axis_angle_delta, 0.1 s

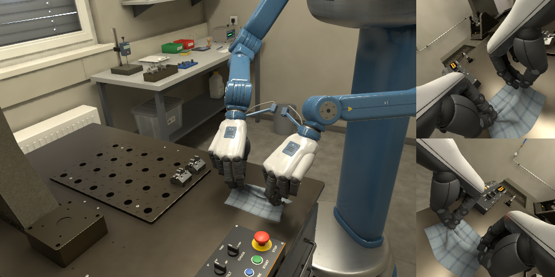R 556 274 31, -5 4 -100, 57 82 0, 0, tips 25 64 172, 34 81 177, 8 75 175, -15 61 79, -31 59 72. L 474 374 28, 5 -5 -100, -89 -46 -2, 0, tips 23 -61 176, 37 -66 177, 10 -73 178, -14 -61 79, -31 -60 72. Camera 784 1075 612, -15 -88 -45, -98 21 -7

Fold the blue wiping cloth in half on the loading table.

right position: 0.0 -0.1 0.5; thumb: 0.1 2.7 -1.3; index: -0.4 -1.9 -0.8; middle: -0.1 -1.3 -0.7; ring: 0.0 0.0 0.0; little: 0.1 0.0 0.0
left position: 0.0 0.0 0.6; thumb: 0.4 -3.7 -1.8; index: -0.9 1.5 -0.7; middle: -0.2 2.0 -1.2; ring: 0.0 0.0 0.0; little: 0.1 0.0 0.0
